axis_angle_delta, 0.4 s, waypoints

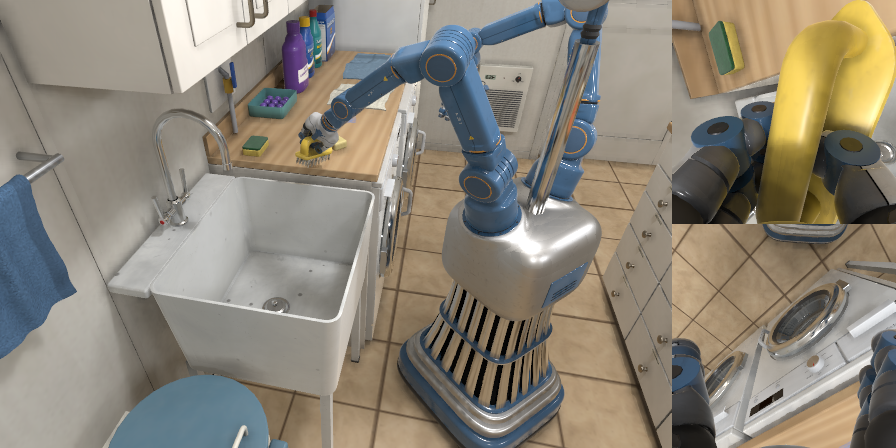R 397 -99 1041, 0 0 -100, 0 100 0, 115, tips 0 -72 116, 15 70 117, -15 70 117. L 479 442 1033, 66 19 -72, -63 -39 -68, 0, tips 0 6 110, 16 -3 113, -16 -2 113. Camera -598 1019 1650, 68 -42 -61, -53 -85 -1

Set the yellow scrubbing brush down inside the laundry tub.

right position: 0.0 0.0 0.0
left position: -3.5 5.4 -2.4; rotation: -0.27 -0.11 0.96 2.6; thumb: 0.0 -0.7 -0.5; index: -0.1 0.7 -0.4; middle: 0.1 0.5 -0.4
